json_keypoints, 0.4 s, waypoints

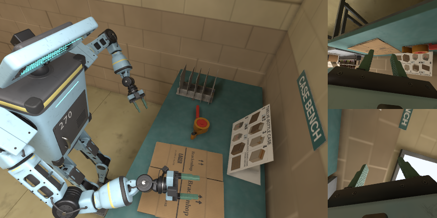R 708 -175 303, 99 12 7, -12 49 87, 80. L 321 346 144, 61 -49 -62, 70 70 12, 45. Base. Camera 616 -504 1070, -12 69 -72, 98 21 4
{"right": {"points": [588.9, -189.5, 295.0, 713.7, -199.1, 259.8, 701.8, -150.5, 346.4]}, "left": {"points": [248.6, 405.2, 218.7, 344.3, 368.8, 148.1, 298.4, 322.8, 139.9]}, "base": [0.0, 0.0, 0.000]}

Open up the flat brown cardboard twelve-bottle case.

{"right": {"points": [580.2, -80.2, 272.7, 692.8, -79.5, 207.7, 693.8, -18.7, 287.1]}, "left": {"points": [218.0, 296.0, 155.4, 316.1, 237.6, 106.1, 271.8, 190.7, 117.1]}}
